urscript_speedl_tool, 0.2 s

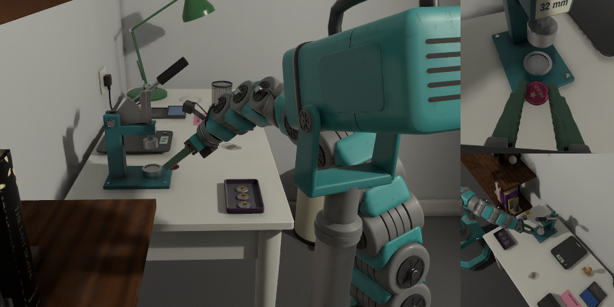R -142 491 1032, -66 68 31, 43 0 91, 30. Camera 1313, 1 41 91, 100 -1 0

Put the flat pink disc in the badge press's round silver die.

speedl(in_tool([0.048, -0.004, 0.054, 0.02, 0.00, -0.02]), a=5)
rq_move(178)
